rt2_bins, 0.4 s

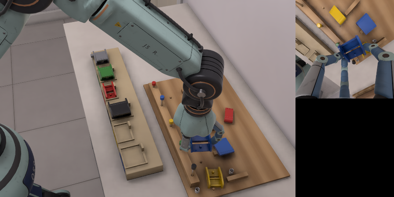R 489 -118 112, 2 12 -99, 34 -94 -10, 38, tips 0 -12 146, 51 29 147, -9 4 146. Base. Camera 273 -580 794, 16 67 -73, 97 -23 0

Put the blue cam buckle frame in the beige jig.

0 66 142 127 126 127 153 214 128 128 128 128 128 128 128 128 128 128 128 128
